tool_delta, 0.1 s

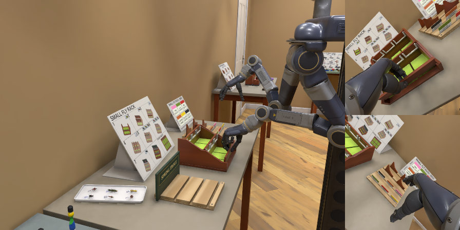R 340 358 1659, 0 100 0, -99 0 11, 96, tips 15 -12 123, 21 106 124, 4 106 125, -13 107 122, -28 104 102. L 264 511 1281, -14 99 7, 89 16 -42, 3, tips 14 -37 124, 23 -55 125, 5 -54 125, -10 -43 56, -22 -41 51. Base. Camera 576, 0 26 96, 100 0 0

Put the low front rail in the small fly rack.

R500500500t500500500 L500500500498500500497t500481493i499509497m500510495r500500500l500500500 B500500500
